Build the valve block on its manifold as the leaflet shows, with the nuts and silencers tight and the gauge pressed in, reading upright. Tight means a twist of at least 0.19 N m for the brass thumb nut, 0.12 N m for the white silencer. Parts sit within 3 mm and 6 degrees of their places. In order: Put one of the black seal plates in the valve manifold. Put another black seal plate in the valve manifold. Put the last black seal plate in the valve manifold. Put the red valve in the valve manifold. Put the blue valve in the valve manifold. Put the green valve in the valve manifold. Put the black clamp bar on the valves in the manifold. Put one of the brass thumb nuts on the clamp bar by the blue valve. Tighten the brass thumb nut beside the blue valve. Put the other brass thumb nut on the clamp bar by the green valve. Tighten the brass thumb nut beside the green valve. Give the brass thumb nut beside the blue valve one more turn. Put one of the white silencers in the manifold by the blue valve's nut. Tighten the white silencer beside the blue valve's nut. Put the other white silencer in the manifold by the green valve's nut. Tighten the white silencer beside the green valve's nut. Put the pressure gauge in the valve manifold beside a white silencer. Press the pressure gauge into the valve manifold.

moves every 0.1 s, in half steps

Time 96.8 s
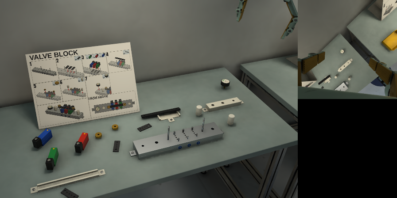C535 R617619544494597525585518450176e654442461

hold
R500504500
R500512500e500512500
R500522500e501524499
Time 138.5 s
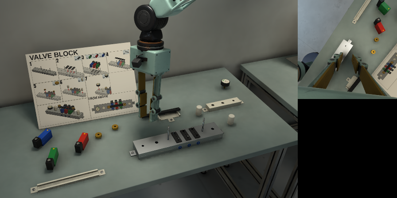C535 R500670468497597475427515566042e587517449

R388504496483470517500
R388504493482472518500
R388506496482472521500
R388506496482472521500
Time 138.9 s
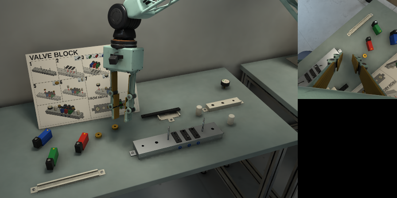C535 R476670467495593463412514546042e573532455

R388506496482474521500
R391506496483476523500
R395510498483476523500
R409522498486480520500
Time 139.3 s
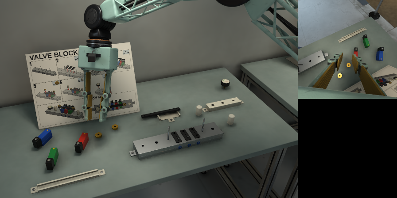C535 R453670467493587452404507525042e558553461

R428536496489486517500
R456536496492492514500
R480536500
R496524501
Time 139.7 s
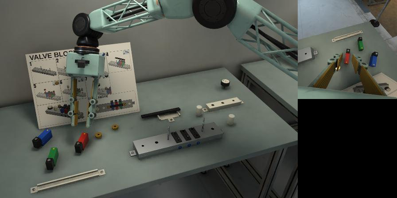C535 R442677466492584447401502517042e551568465

R499512501
hold
hold
R500502500
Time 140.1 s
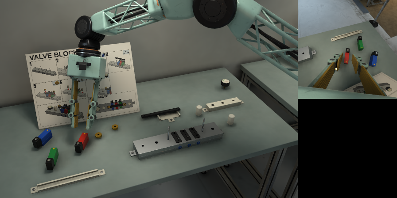C535 R442679466490584446402500518042e551567465

hold
hold
hold
R500504500
R500510500
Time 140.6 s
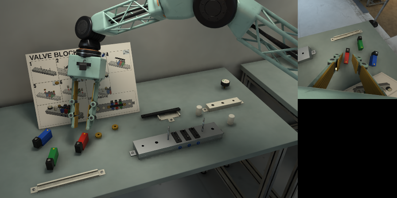C535 R442679466490584447402500518042e551567465

R501522501
R503530503500502500500
R501538501
R501538501
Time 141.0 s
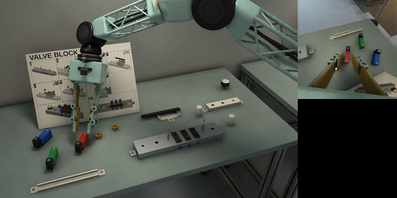C535 R443685466490584446402500519042e550569466

R501536501
R503526500
R500514500500502500500
R499506499
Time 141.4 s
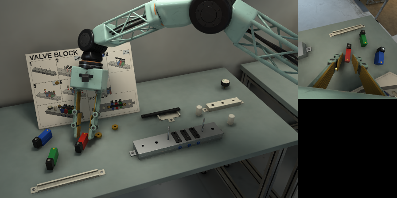C535 R443691466490584446402500519042e549572467

hold
R500500500
hold
R500500500500500500460
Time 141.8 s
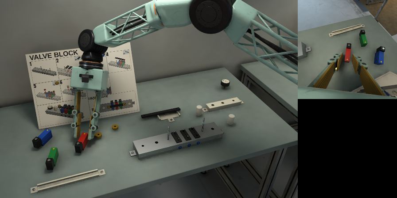C535 R443691467489584446402500519042e549572466

R500500500500500500460
R500500500500500500460
R500500500500500500460
hold
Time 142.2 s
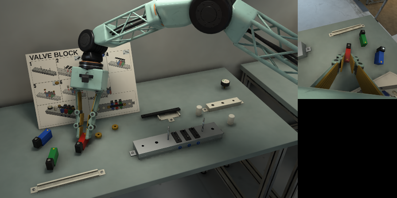C535 R443691466490584446402500519021e549572466

hold
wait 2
R500492500
R501484501
R510472499497508500500
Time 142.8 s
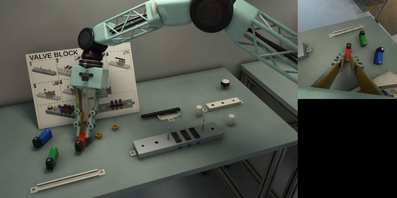C535 R443689467489584446402500520021e550571466

R518466499494518497500
R531466500493526496500
R538474498493530496500
R541480498491534494500
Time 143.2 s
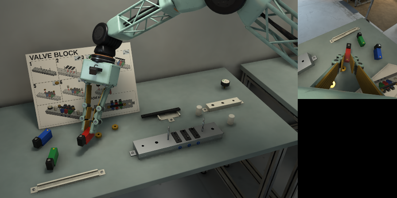C535 R449684466481581445407503537021e558558466

R542482500493534493500
R542484500493534493500
R542486497494534492500
R542486497494536492500
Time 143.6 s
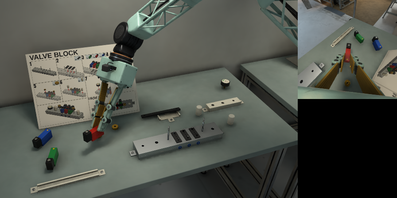C535 R459680466467579448424510564021e568543466

R542484497496536490500
R544484498497534492500
R544486498497534492500
R544486498497534492500
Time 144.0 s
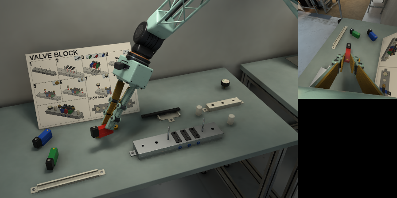C535 R469677465457579456446516582021e578530462

R545484497499534490500
R545484497500536492500
R544484498500536492500
R545486497500536492500
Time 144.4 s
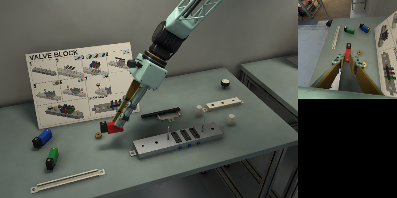C535 R477674465450580467468518593021e588518455

R545486497501534490500
R548486497503534492500
R548486497503536492500
R549484496503536492500
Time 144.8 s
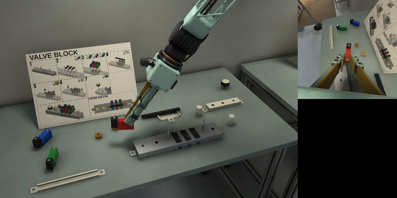C535 R489671465447583484499519598021e598509447

R548484497503536492500
R549484498504536493500
R549486496504536493500
R552484496506538494500
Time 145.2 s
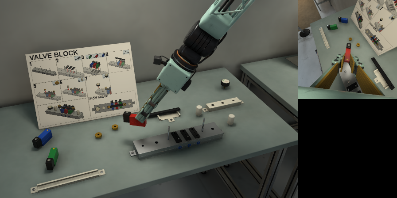C535 R500667464448585501528516595021e607501438

R552486496506536494500
R554488494506536494500
R555490496506538494500
R558490496507538496500
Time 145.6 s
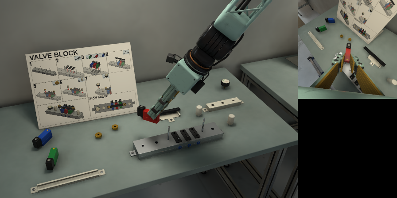C535 R511663464453586518554512583021e615494428

R558490496507536496500
R555490496507536496500
R561496496507538493500
R554488497508538494500
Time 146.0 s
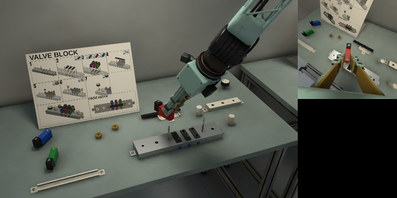C535 R524660463462586534575508566021e622490420

R554488497508538494500
R554490497508536494500
R552498496508536494500
R548526497510534496500
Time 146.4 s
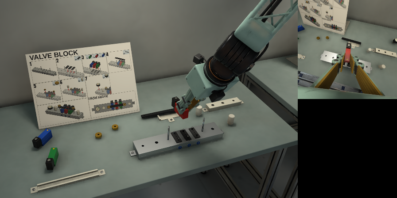C535 R537659463475585547590503543021e624489414

R540554497510528496500
R518572499506516497500
R504574499
R500562500499502499500
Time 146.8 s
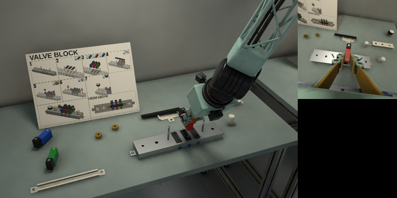C535 R541672463482583553594500533021e608496412

R500540497
R499522499497500500500
R500510500
R500502500
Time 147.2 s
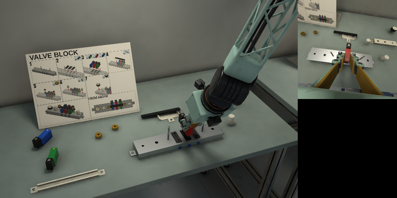C535 R541678462482584552594500533021e603499413

R500500500
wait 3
R500500500
R500502500
R499506499
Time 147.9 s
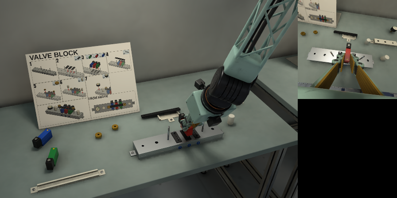C535 R541678463482584552594500533021e602499413

R499510499
R500514500
R500514500500498503500
R500512500
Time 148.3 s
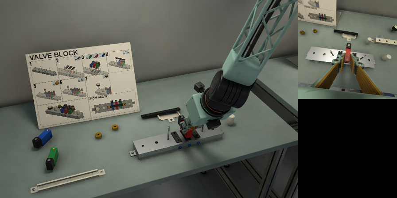C535 R540681462481583552594500533021e600501414

R501510501500500500500
R500508500
R500504500
hold
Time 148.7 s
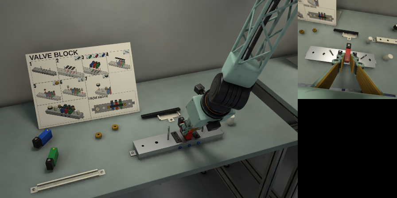C535 R540683462481584552594501533021e598502414

hold
R500500500500500500510
R500500500500500500505
hold
hold
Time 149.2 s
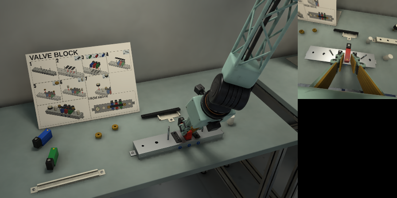C535 R540683462481583552594501533031e598502414

hold
hold
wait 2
R500494500
R500486500
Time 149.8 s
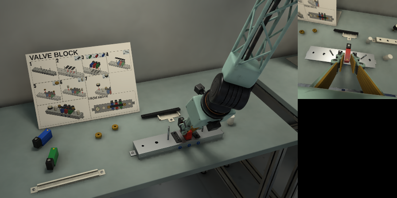C535 R540682462481583552594500533026e598502414

R500466500
R496448501500500500540
R480432500499498499540
R455434500497494497540
